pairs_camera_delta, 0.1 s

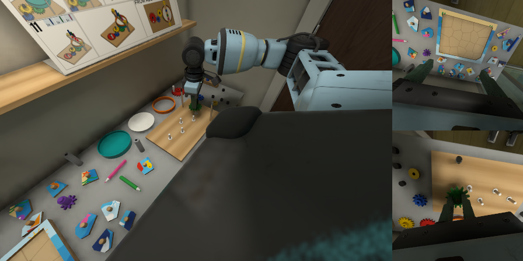R -4 -115 603, 1 62 79, -24 77 -60, 20. L -436 206 145, 0 62 78, -58 64 -51, 110. Base. Head -55 52. Camera 1245, 0 -62 -78

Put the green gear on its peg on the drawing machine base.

R: position x=-9 y=+26 z=-14 rotation rx=-0.5 ry=-0.8 rz=-0.9 grip=-20 | L: position x=+0 y=+0 z=+0 | base forward=+0 left=+0 turn_left=+0.0
